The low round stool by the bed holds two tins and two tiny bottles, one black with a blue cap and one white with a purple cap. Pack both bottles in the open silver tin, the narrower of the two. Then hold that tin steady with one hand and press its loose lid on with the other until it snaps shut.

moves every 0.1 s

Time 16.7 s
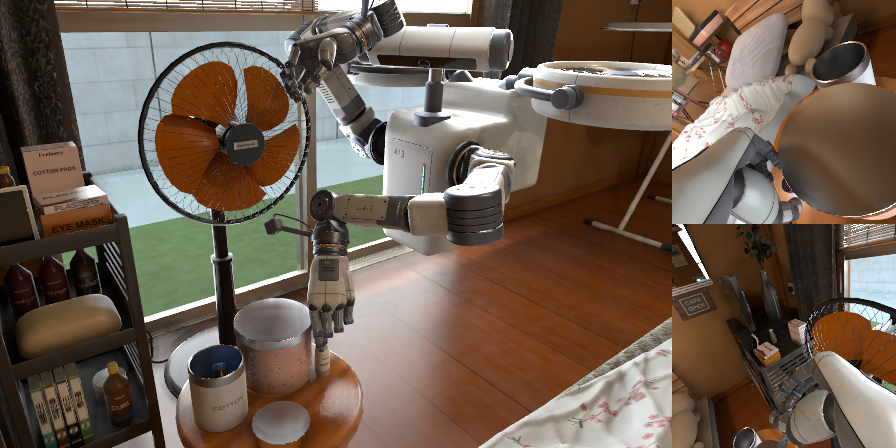C523 R486527461477564427404496527008t515535624i521558625m504558625r487559622l473561609e484514544 L494625426500600500502500600020t515478624i515429626m507457574r490460566l479460559e550565415

hold
Lt500494500i500506500
Lt500495500i500506500
Lt500496500i500506500
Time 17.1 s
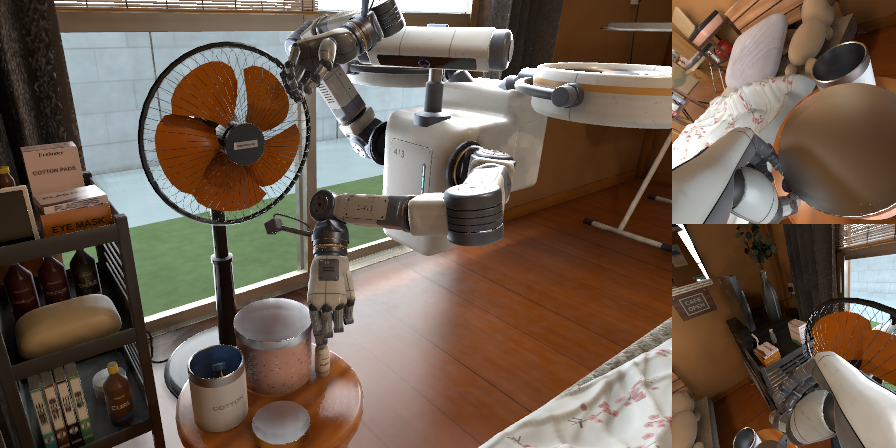C523 R486527461477564427404496527008t515535624i521558625m504558625r487559622l473561609e484514544 L494625426500600500502500600009t515471624i515436626m507457574r490460566l479460559e550565415

Lt500496500i501507500
Lt500499499i500503499
Lt500494498i501507497m500500499
Lt501489497i502510496m500500497r500500497l500500497
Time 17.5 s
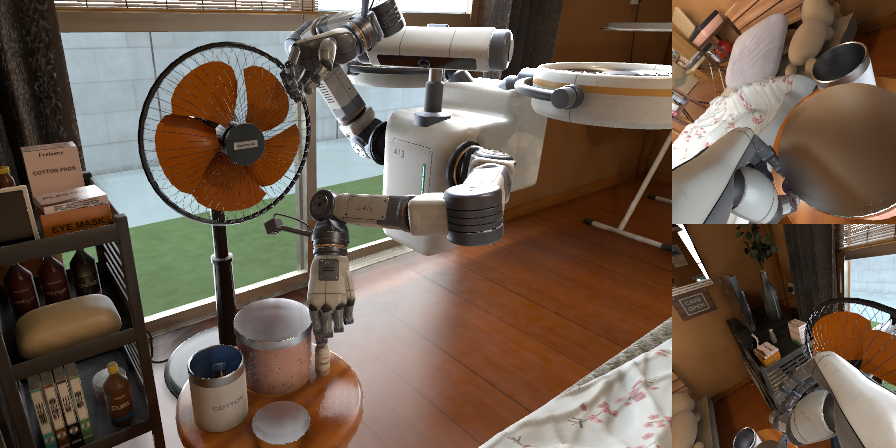C523 R486527461477564427404496527008t515535624i521558625m504558625r487559622l473561609e484514544 L494625426500600500502500600007t515470624i515440626m507457574r490460566l479460559e550565415

Lt501487496i502511496
L501497500m500500497r500500497
L503491500t501488497m500500497r500500497l501499498
L505483499500500501500m500500497l501499498e506489499
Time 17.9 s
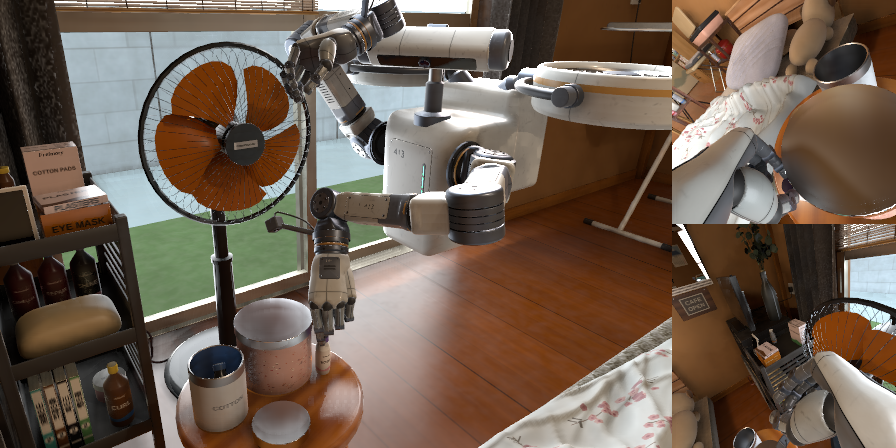C523 R486527461477564427404496527008t515535624i521558625m504558625r487559622l473561609e484514544 L494624426500600500502500600005t515469624i516440625m507456570r490460563l478460556e550564415

L507477499m500500497r500500497l501499498e508478500
L507468499499500501500m500500497r500499497l500500498e509466503
L504457500497501501500e508459507
L498450499497502501500t502489497m500500497r500499497l500500498e508458510
